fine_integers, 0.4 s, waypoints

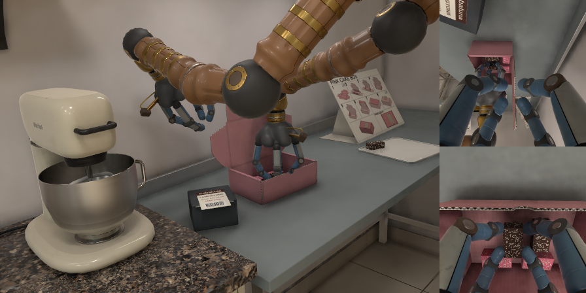R 561 85 902, 0 0 -100, 78 63 0, 47, tips 0 -33 179, 34 2 179, 1 33 178, -33 0 178. L 676 289 1113, -6 -57 -82, 76 50 -41, 32, tips 0 26 179, 25 0 179, 0 -26 179, -25 0 179. Base. Camera -216 995 1351, 73 -63 -27, -67 -74 -8
56072,8470,90221,-13569,-28326,28,4670,0,-3302,17890,3418,193,17882,102,3328,17795,-3286,10,17821,67592,28939,111294,12080,25471,-8391,3182,0,2583,17858,2546,13,17850,-16,-2558,17871,-2537,0,17871,0,0,0

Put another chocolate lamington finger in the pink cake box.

56045,9035,89021,-13297,-28480,-38,3154,0,-2837,17664,2719,-243,17659,47,3198,17758,-3152,104,17782,67608,28966,111262,12024,25528,-8412,3155,0,2505,17763,2579,22,17865,-17,-2541,17897,-2570,-5,17886,2,16,6
